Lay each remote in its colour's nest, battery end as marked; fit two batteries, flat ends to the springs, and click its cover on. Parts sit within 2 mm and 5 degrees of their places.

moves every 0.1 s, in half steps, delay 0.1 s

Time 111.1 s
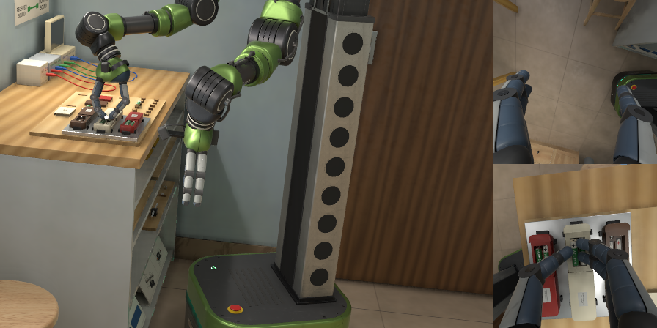C519 R423635723498593462400500505005t500488645i512510647m488510646e474568798 L486639610492599491487508599126t500575645i512426647m488426647e526568677

Rt500498500i500502500m500502500
Rt500497500i500503500m500503500
Rt500497500i500503500m500503500
Rt500498500i500504500
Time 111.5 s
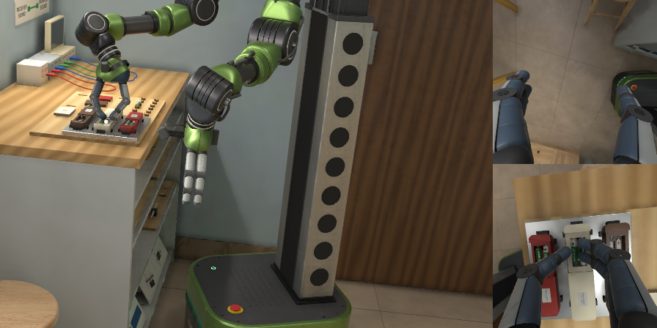C519 R423635723498593462400500505012t500485645i512514647m488514646e474568798 L486638610492599491487508599126t500575645i512426647m488426647e526568677

Rm500502500
Rt500499500
Rm500501500
hold
hold
Rm500501500
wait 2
R502496502
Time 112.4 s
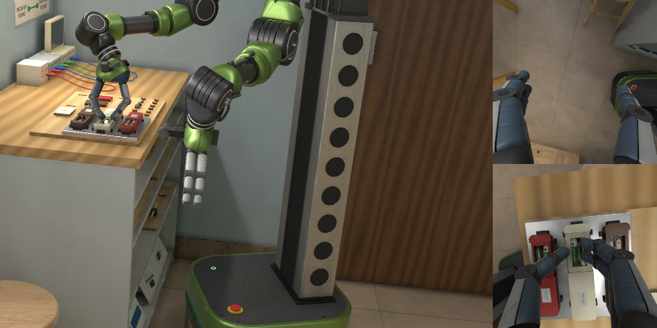C519 R423635723498593462400500505016t500483645i512516647m488516646e474568798 L486639610492599491487508599126t500575645i512426647m488426647e526568677

hold
hold
hold
R507486493499496492500
R513476482498494486500
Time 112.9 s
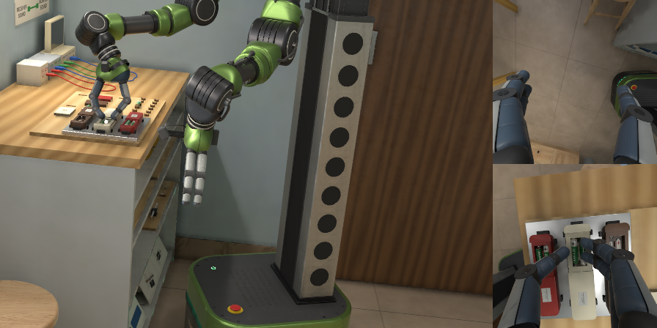C519 R424633722501593462400502504016t500483645i512516647m488516646e473567798 L486638610492599491487508599126t500575645i512426647m488426647e526568677

R519478473499492480500
R521492471500490478500
R515508484499492484500
R508518499
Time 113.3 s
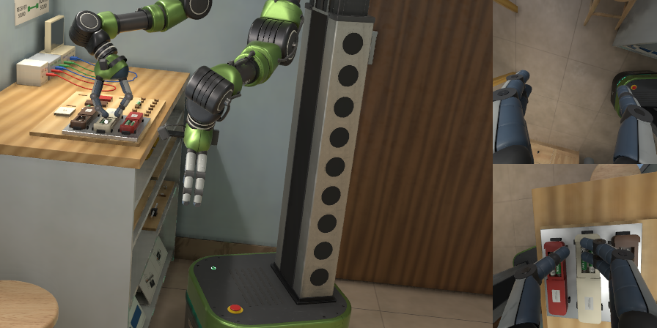C519 R427632717512592462401513499016t500483645i512516647m488516646e467561792 L486639610492599491487508599126t500575645i512426647m488426647e526568677

R505522509
R503520509
R503516507m500502502
Rm500503502
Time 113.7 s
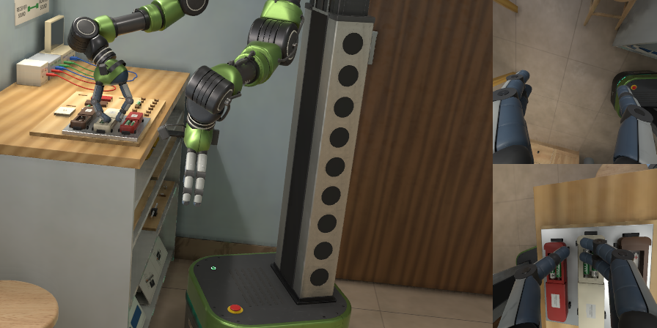C519 R427635718513591462401514498015t500483645i512516647m488514645e466560791 L487638610492599491487508599126t500575645i512426647m488426647e526568677

hold
Rm500505503
hold
R503504505m500506503
R503496505m500507503
R503484505m500508503
R503468505
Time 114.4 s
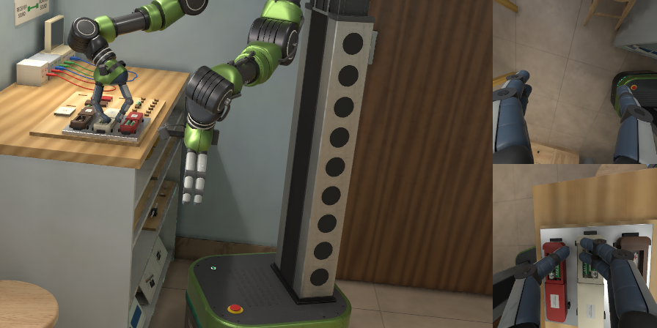C519 R427634718513592462401514499016t500483645i512516647m488516647e467561792 L486639610492599491487508599126t500575645i512426647m488426647e526568677

R502456502
R502458502m500498499
R504464503
Rm500496499
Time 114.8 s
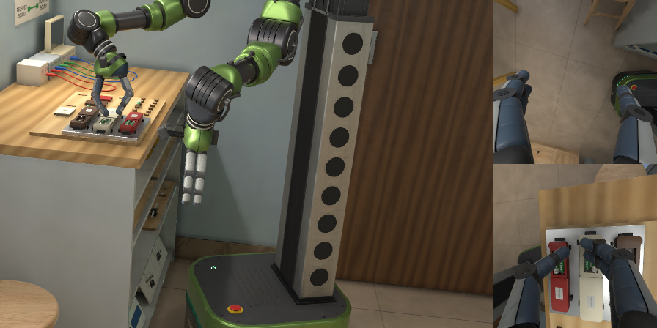C519 R427628718513592462401514499017t500483645i512516647m488518648e468562793 L486638610492599491487508599126t500575645i512426647m488426647e526568677

R502488502m500498499
hold
hold
hold
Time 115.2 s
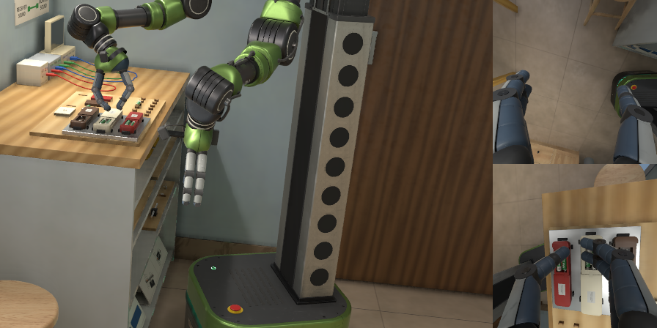C519 R427626718514591462401514499016t500483645i512516647m488516647e469563793 L486639610492599491487508599126t500575645i512426647m488426647e526568677

B500501500
B502509501
B506522502
B509533503
B510536504
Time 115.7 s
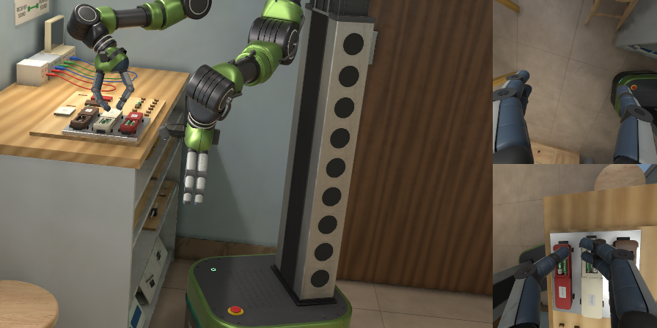C519 R428626713514591461401514498016t500483645i512516647m488516647e469562785 L487637605492599490486509599126t500575645i512426647m488426647e527568668

B508530503
B505516502
hold
hold
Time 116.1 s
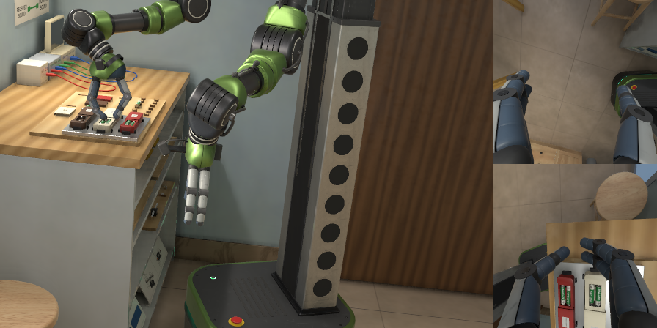C519 R429627697514592463401514497016t500483645i512516647m488516647e469563776 L489640590492599491486507599126t500575645i512426647m488426647e528568660

hold
hold
hold
hold
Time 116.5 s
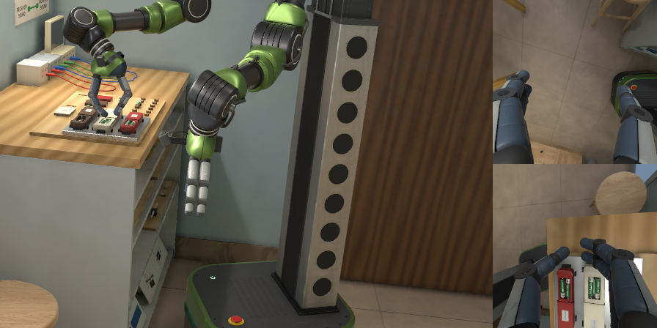C519 R428626701514591462401514497016t500483645i512516647m488516647e469562776 L489638593493599490486509599126t500575645i512426647m488426647e528568660

hold
hold
hold
hold
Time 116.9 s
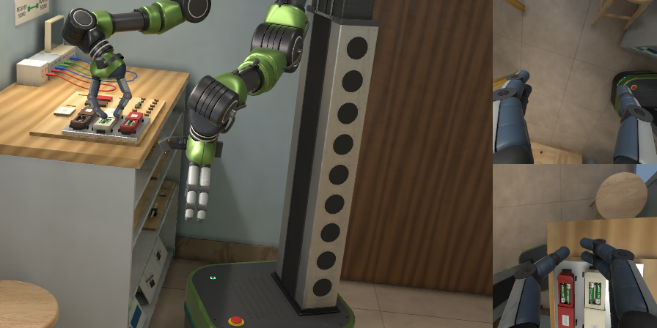C519 R428626700514591462401514497016t500483645i512516647m488516647e469563776 L489639592492599491486508599126t500575645i512426647m488426647e528568660

hold
hold
R503498507498498514500t500496501i500503500m500503500
R505498517493494529500
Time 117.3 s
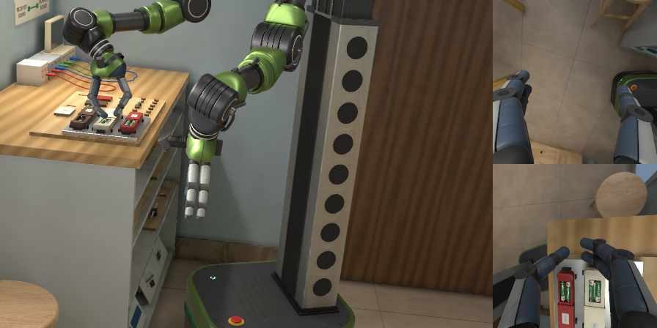C519 R428626700512592462401512497017t500483645i512517647m488517647e470563776 L489639593493599491486508599126t500575645i512426647m488426647e528568660

R509498534490482547500
R510496548493472558500t500499500
R511496557496462562500
R510498562502456561500
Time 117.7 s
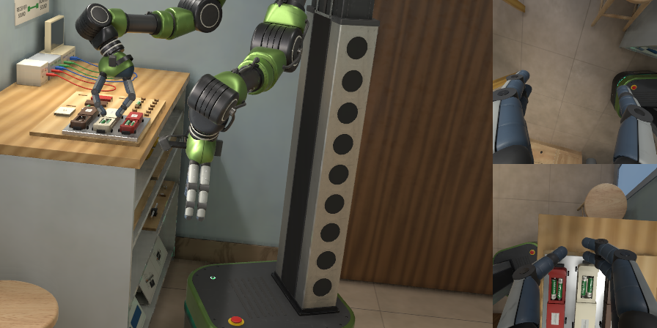C519 R429626707489590457404480483022t500480646i512519647m488519647e483573786 L489638593492599490486508599126t500575645i512426647m488426647e528568660

R509500566506452560500
R509500568511450558500
R509500570515450557500
R509500570519450556500
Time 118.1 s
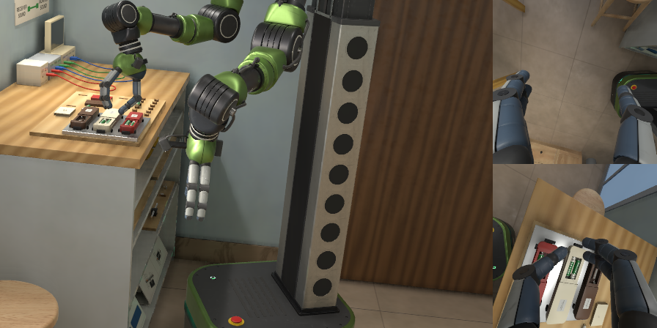C519 R430626719471584455426450455022t500480646i512519647m488519647e495580795 L489639593493599491486508599126t500575645i512426647m488426647e528568660

R508502572524450553500
R508502572526450551500
R508502574528450549500
R508502574531448548500
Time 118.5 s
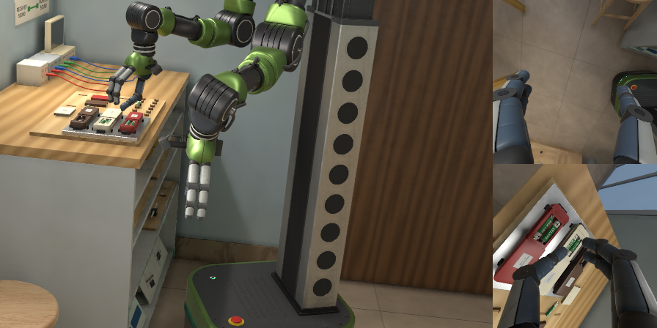C519 R431626731459580456462441429022t500480646i512519647m488519647e506583805 L489639593492599491486508599126t500575645i512426647m488426647e528568660

R510502577535448546500
R508502576538448543500
R508502576542448541500
R508502576543448537500
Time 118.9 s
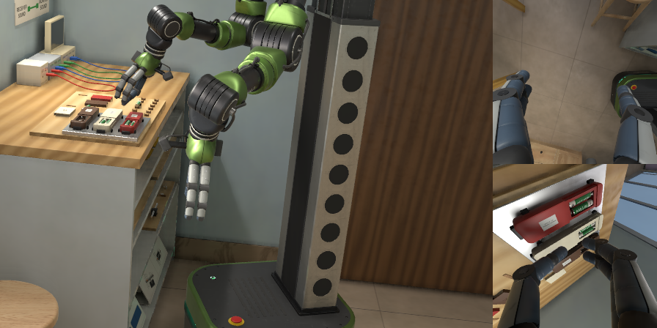C519 R431627744452577458503454411022t500480646i512519647m488519647e517583816 L489638593492599491486508599126t500575645i512426647m488426647e528568660

R508504576545448534500
R506502576546448530500
R506502576548448526500
R506502576551448521500
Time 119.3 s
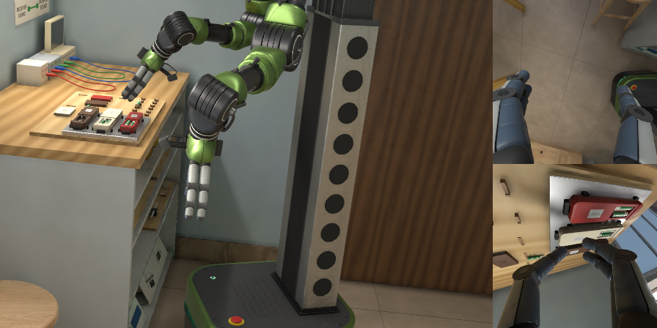C519 R432627758450579464539484410022t500480646i512519647m488519647e525582826 L489638593492599491486508599126t500575645i512426647m488426647e528568660

R508504576552446517500
R506504576551444512500
R506506574550444506500
R504504574551444500500
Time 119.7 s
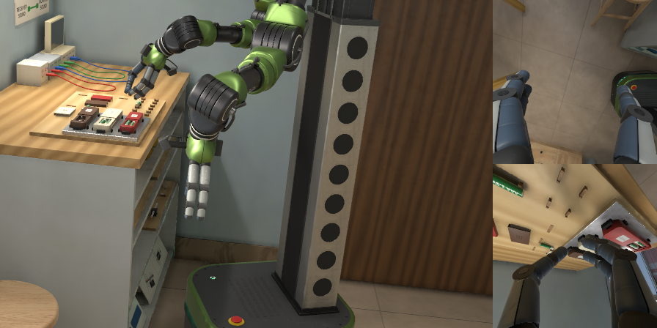C519 R433628771454585473568514428022t500480646i512519647m488519647e534579832 L489638593492599491486508599126t500575645i512426647m488426647e528568660

R504506572550442494500
R503508569547442487500
R503508567544442481500
R502510565539444472500
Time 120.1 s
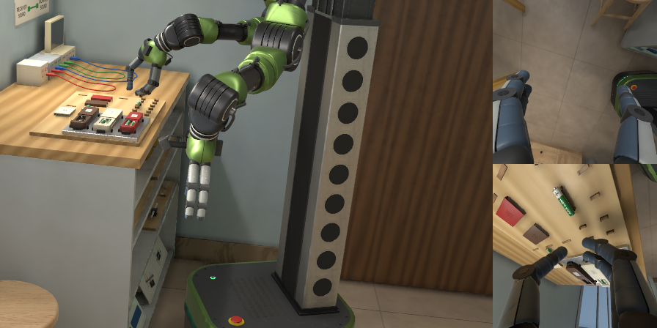C519 R434630782466593484587525458022t500480646i512519647m488519647e541578830 L489638593492599491486508599126t500575645i512426647m488426647e528568660

R501512557534448463500
R499514546529454458500
R497520532520468463500
R497526518513482472500
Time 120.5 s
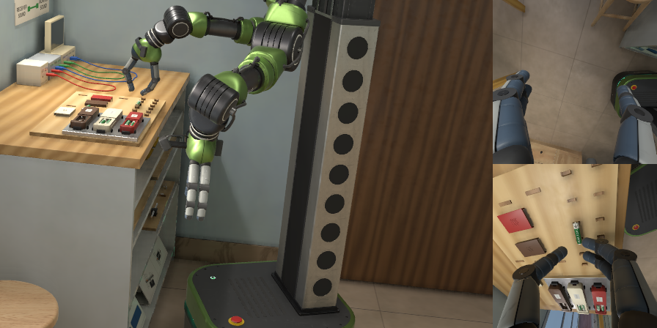C519 R434633791490599496599509490022t500480646i512519647m488519647e537580822 L489638593492599490486508599126t500575645i512426647m488426647e528568660

R501520508
R503510505
hold
hold
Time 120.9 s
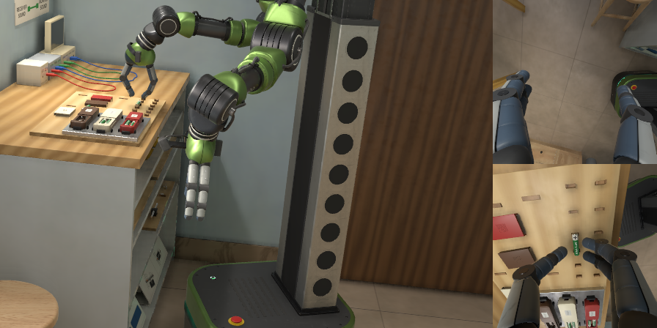C519 R434636793500600500600500495022t500480646i512519647m488519647e534581820 L489639593493599490486508599126t500575645i512426647m488426647e528568660

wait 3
R500500502
hold
hold
R502518502
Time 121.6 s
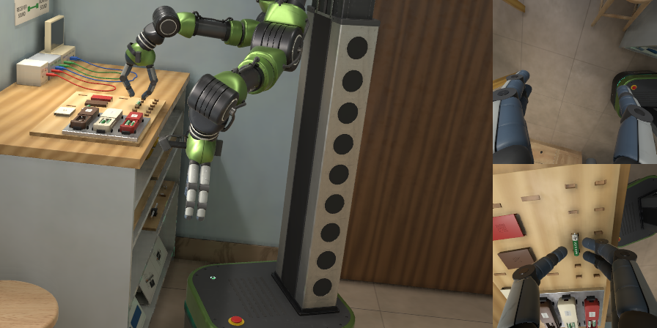C519 R434636793500600500600500495022t500480646i512519647m488519647e534581820 L489638593492599490486508599126t500575645i512426647m488426647e528568660

R501532504
R501536504
R501528504
R502516502
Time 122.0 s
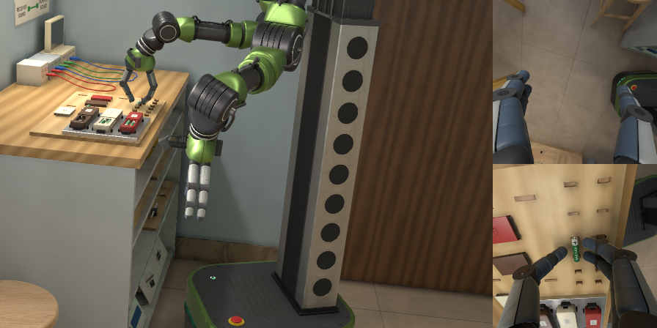C519 R434641793500600500600500495022t500480646i512519647m488519647e534581820 L489639593492599491486508599126t500575645i512426647m488426647e528568660

hold
hold
hold
Rt500505500i500494500m500495500
hold
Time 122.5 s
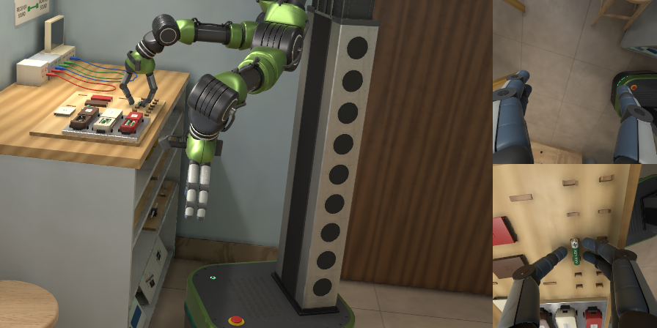C519 R434642793500600500600500495018t500482646i512517647m488517647e534581820 L489639593492599491486508599126t500575645i512426647m488426647e528568660

Rt500505500i500494500m500495500
Rt500505500i500494499m500495500
Rt500505500i500498499m500495500
Rt500505500m500495500
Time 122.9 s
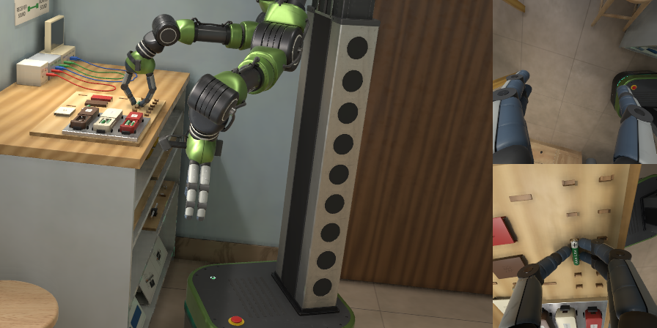C519 R435642793500600500600500495008t500488646i512513647m488512647e534581820 L489638593492599491486508599126t500575645i512426647m488426647e528568660

Rm500499500
Rt500503498i500495498m500497498
Rt500507497i500492498m500494497
Rt500509495i500490497m500491496
Ri500491497
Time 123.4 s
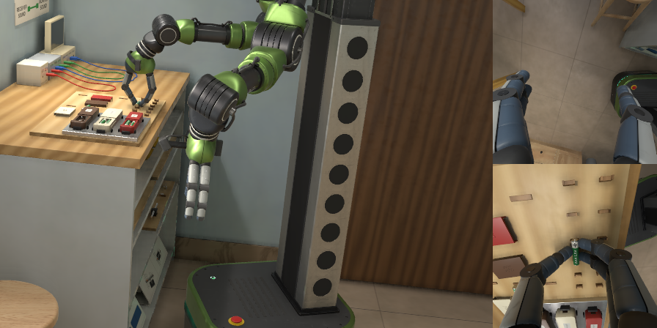C519 R434642793500600500600500495006t500489645i512513647m488512647e534581820 L489639593492599491486508599126t500575645i512426647m488426647e528568660

hold
Rt500508497
hold
hold
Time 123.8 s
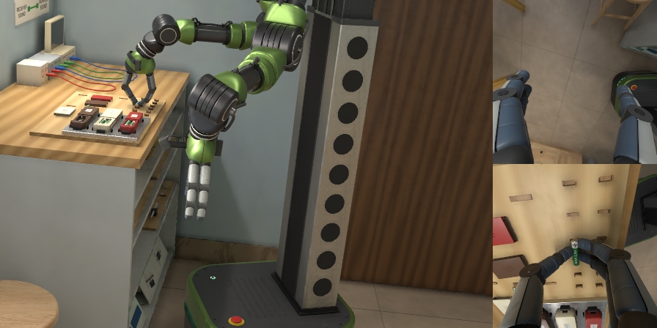C519 R434642793500600500600500495005t500489645i512512647m488511646e534581820 L489638593492599491486508599126t500575645i512426647m488426647e528568660

R500484502
R499468496499500504500
R491452470497500520500
R481448440492500539500
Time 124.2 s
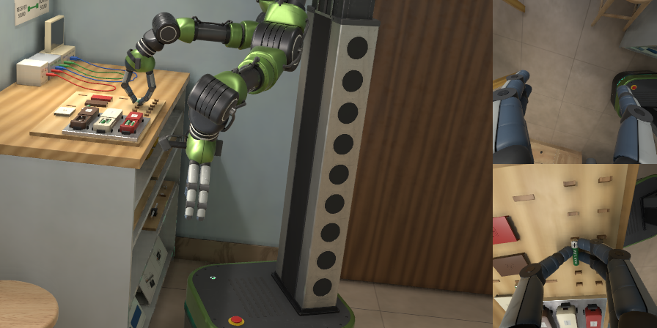C519 R434638791496600500600504495005t500489645i512512647m488511646e534581821 L489639593493599491486508599126t500575645i512426647m488426647e528568660

R468452412485498554500
R463462395477498557500
R456470383472496548500
R455476379474494536500
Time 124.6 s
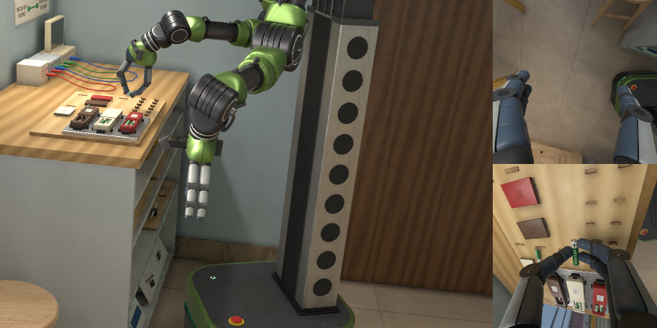C519 R427630774465593489594534493005t500489645i512512647m488511646e534580827 L489638593492599490486508599126t500575645i512426647m488426647e528568660

R449482376483494517500
R448486374496496499500
R445488376513500480500
R447490376532502465500
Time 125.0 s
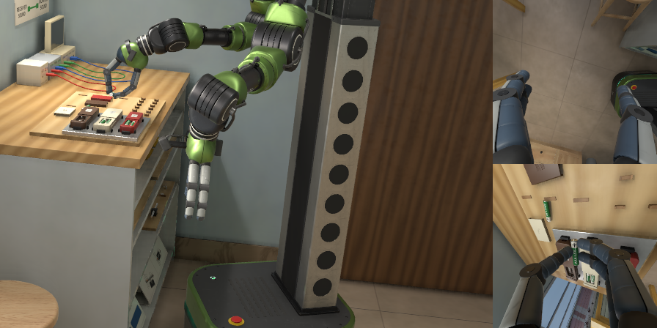C519 R418628754460590483592539493005t500489645i512512647m488511646e518583817 L489638593493599490486508599126t500575645i512426647m488426647e528568660

R452492385546504457500
R458494398556504454500
R466498413558506455500
R471502426555506458500
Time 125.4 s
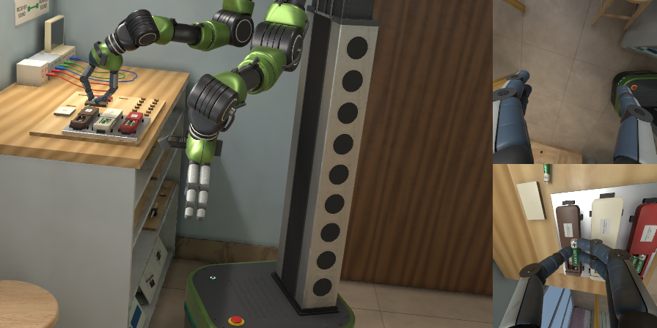C519 R410628733487598515599513499005t500489645i512511646m488511646e492577789 L489639593493599490486508599126t500575645i512426647m488426647e528568660

R480510448543504471500
R489520470527502482500
R498520489513500492500
R500512498
